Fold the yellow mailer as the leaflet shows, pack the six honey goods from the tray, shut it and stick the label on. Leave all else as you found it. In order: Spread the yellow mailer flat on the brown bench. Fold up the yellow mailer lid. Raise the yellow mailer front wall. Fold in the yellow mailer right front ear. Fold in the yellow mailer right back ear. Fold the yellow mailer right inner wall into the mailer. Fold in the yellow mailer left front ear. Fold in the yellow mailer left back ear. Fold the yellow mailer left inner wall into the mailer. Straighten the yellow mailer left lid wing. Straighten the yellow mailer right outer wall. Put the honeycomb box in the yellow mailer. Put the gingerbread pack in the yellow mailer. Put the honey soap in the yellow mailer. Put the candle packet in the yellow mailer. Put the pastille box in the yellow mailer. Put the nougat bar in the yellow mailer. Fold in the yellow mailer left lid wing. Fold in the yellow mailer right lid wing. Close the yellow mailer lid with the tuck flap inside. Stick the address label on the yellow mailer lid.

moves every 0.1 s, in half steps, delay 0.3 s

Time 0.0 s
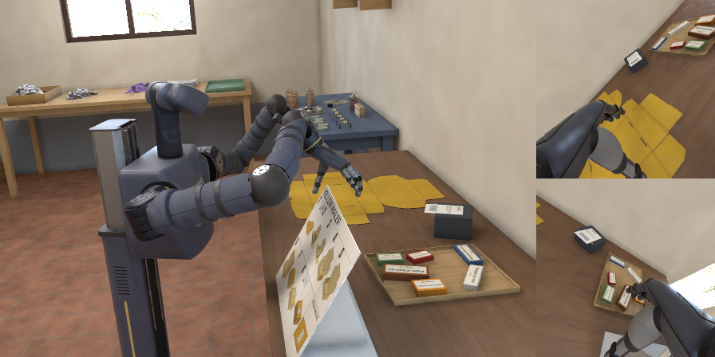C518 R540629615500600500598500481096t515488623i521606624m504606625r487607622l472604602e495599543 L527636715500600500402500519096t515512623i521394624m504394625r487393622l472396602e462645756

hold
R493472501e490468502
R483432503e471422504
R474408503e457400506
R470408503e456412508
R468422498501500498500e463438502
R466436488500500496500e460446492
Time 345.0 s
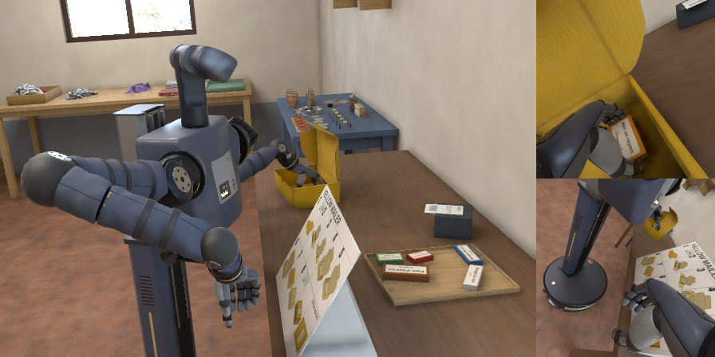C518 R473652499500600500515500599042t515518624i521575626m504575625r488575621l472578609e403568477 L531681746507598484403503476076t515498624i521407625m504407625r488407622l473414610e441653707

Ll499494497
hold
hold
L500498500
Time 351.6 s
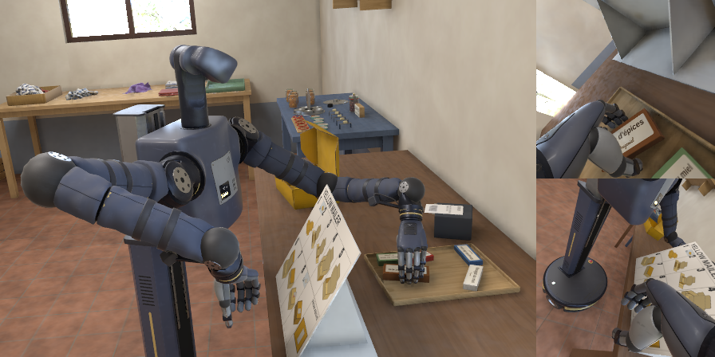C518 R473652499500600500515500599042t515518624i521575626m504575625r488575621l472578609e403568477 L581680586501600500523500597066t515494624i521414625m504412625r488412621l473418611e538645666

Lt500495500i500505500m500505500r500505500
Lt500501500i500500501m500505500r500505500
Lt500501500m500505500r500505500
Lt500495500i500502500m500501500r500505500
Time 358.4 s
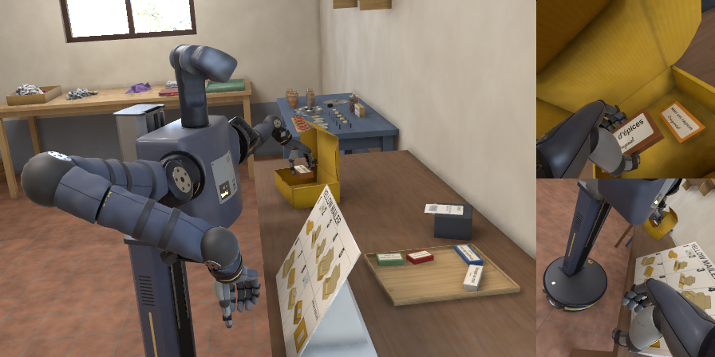C518 R473652499500600500515500599042t515518624i521575626m504575625r488575621l472578609e403568477 L525667772500600499403500476050t515487624i521422625m504421625r487421621l472410609e446644718

L501526498
L499518497
L498508499
hold
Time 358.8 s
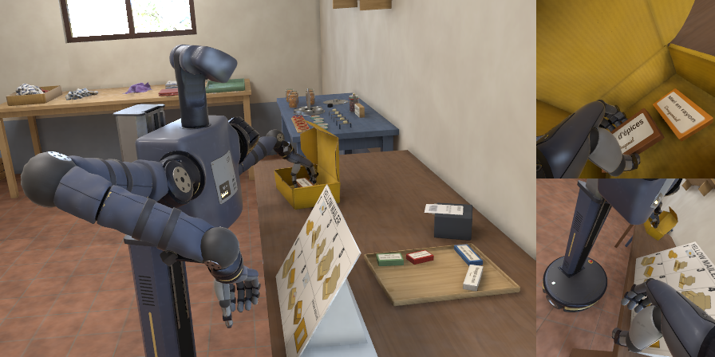C518 R473652499500600500515500599042t515518624i521575626m504575625r488575621l472578609e403568477 L525679772500600500403500476050t515487624i521422625m504421625r487421621l472410609e447647715

hold
hold
hold
L500500500t501486498i499508499m500504499r501502500
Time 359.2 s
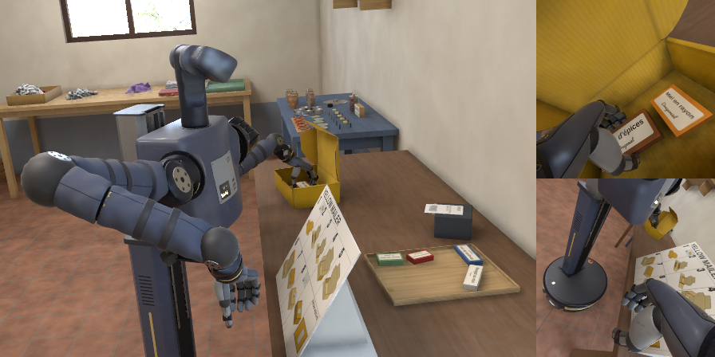C518 R473652499500600500515500599042t515518624i521575626m504575625r488575621l472578609e403568477 L525680772500600500403500476051t515487624i521422625m504421625r488421621l472410609e446648715

Lt500497500i500502500m500501500r500501500
Lt500501500i500499500m500499500r500499500l500499500
Lt500502500i500497500m500497500r500497500l500498499
Lt500503500i500496500m500496500r500496500l500496499
Lt500504500i500494500m500495500r500494500l500494498
Lt500503500i500496500l500496499
Lt500501500l500501500
Ll500504502
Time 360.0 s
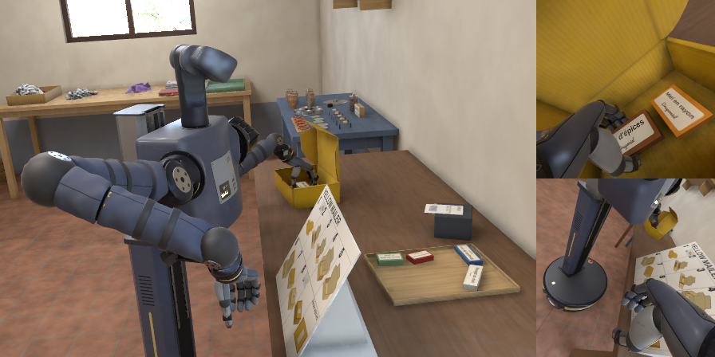C518 R473652499500600500515500599042t515518624i521575626m504575625r488575621l472578609e403568477 L525680772500600500403500476058t515491624i521418625m504418625r488418621l473408608e446648715

Ll500505502
L500496500l500504501
L502484501
L502470501
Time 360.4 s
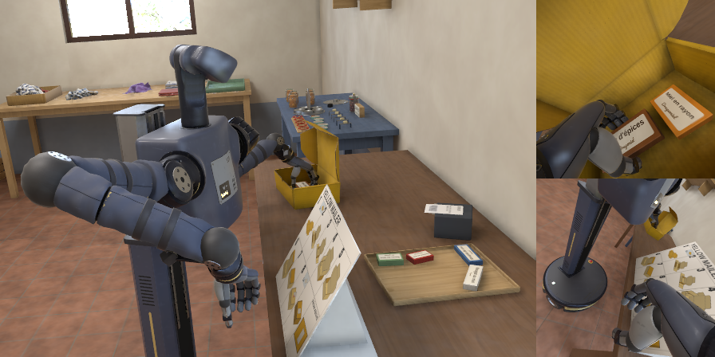C518 R473652499500600500515500599042t515518624i521575626m504575625r488575621l472578609e403568477 L525680772500600500403500476062t515492624i521415625m504415625r488414621l472409609e446648715

L498452499
L494436495
L488418488
L487418472
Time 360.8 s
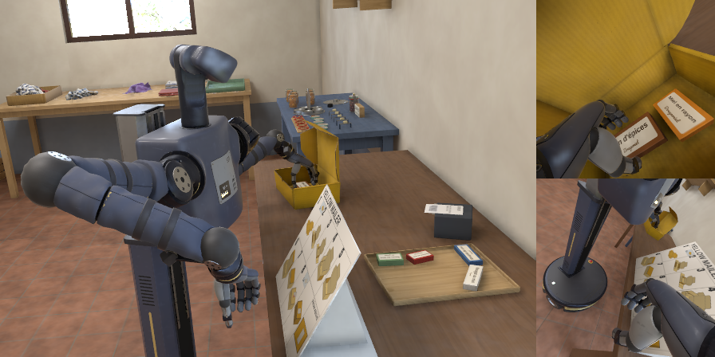C518 R473652499500600500515500599042t515518624i521575626m504575625r488575621l472578609e403568477 L525674772501600500403500476062t515492624i521415625m504415625r488414621l473412609e446646716

L493446441497502501500
L500478413496504500500
L506494401496506500500
L510498401496506500500
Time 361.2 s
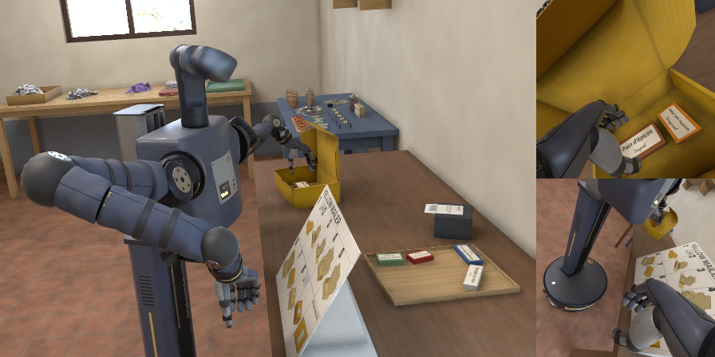C518 R473652499500600500515501599042t515518624i521575626m504575625r488575621l472578609e403568477 L523658763500600499403500477062t515492624i521415625m504415625r488414621l472412609e443642717

L513498400496504500500
L515498401496504498500
L518498400496504498500
L519500400494506499500
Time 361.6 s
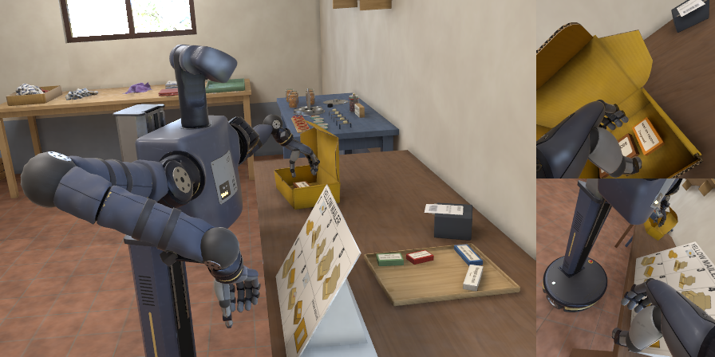C518 R473652499500600499515501599042t515518624i521575626m504575625r488575621l472578609e403568477 L525658741501600497402500480062t515492624i521415625m504415625r488414621l472412609e438647712

L520500403491508500500
L524500405491510500500
L528500407490512497500
L533500409490512497500
